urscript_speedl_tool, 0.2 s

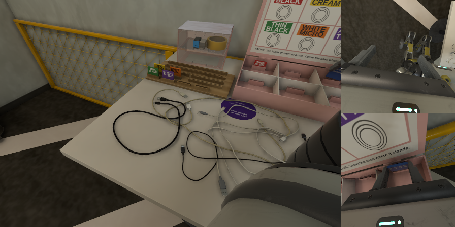R 656 296 575, 23 70 68, 89 12 -43, 49. L -377 -47 -147, 0 100 0, 77 0 64, 110. Base. Head -40 42. Camera 365, 0 67 74, 100 0 0

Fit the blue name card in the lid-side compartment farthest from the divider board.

speedl(in_tool([-0.011, 0.003, 0.013, 0.03, -0.01, -0.03]), a=5) # right
rq_move(165) # right
speedl(in_tool([0.000, 0.000, 0.000, 0.00, 0.00, 0.00]), a=5) # left
rq_move(0) # left
set_base([0.000, 0.000, 0.00])
set_head([0.00, 0.00])
